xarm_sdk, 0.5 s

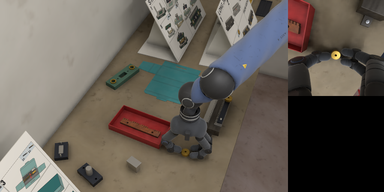R 506 41 10, 0 0 -100, -83 -55 0, 27, tips 0 -25 157, 15 24 158, -15 24 159. Base. Camera 86 670 987, 50 -52 -69, -73 -69 -1
arm.set_servo_cartesian([505.7, 41.2, 10.4, -180.0, 0.1, -56.4])
arm.set_gripper_position(150)
arm.move_thumb(0.0, -25.3, 156.5)
arm.move_index(15.2, 24.1, 158.3)
arm.move_middle(-15.2, 24.0, 158.5)
base.move(0.0, 0.0, 0.0)

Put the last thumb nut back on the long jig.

arm.set_servo_cartesian([505.1, 42.7, 3.8, -180.0, 0.1, -56.3])
arm.set_gripper_position(160)
arm.move_thumb(0.0, -26.5, 159.0)
arm.move_index(15.2, 24.8, 160.1)
arm.move_middle(-15.2, 24.7, 160.2)
base.move(-0.1, 0.1, 0.0)
